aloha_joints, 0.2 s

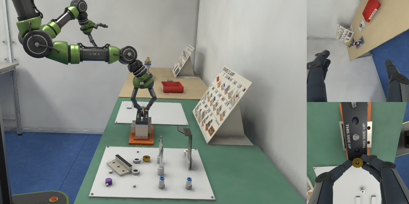R joints -2 8 81 -13 -50 -160, 582 -219 912, 0 0 -100, -98 22 0, 21, tips 0 -22 145, 12 15 146, -12 15 147. L joints 35 -4 130 0 -106 0, 469 490 1170, 71 50 -50, -41 -28 -87, 126, tips 0 75 145, 12 -74 147, -12 -74 147. Torso joints 806. Base. Camera 297 -1366 1282, 27 92 -28, 96 -27 4
[0.607, -0.066, 2.267, -0.001, -1.846, 0.001, 1.00, 0.000, 0.075, 0.145, 0.012, -0.074, 0.147, -0.012, -0.074, 0.147, -0.040, 0.141, 1.408, -0.220, -0.875, -2.797, 0.16, 0.000, -0.022, 0.145, 0.012, 0.015, 0.146, -0.012, 0.015, 0.147, 0.806, 0.000, 0.000, 0.000]

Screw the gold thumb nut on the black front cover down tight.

[0.607, -0.065, 2.266, -0.002, -1.846, 0.002, 1.00, 0.000, 0.075, 0.145, 0.012, -0.074, 0.147, -0.012, -0.074, 0.147, -0.075, 0.163, 1.377, -0.418, -0.957, -2.461, 0.14, 0.000, -0.020, 0.145, 0.012, 0.015, 0.146, -0.012, 0.011, 0.146, 0.806, 0.000, 0.000, 0.000]
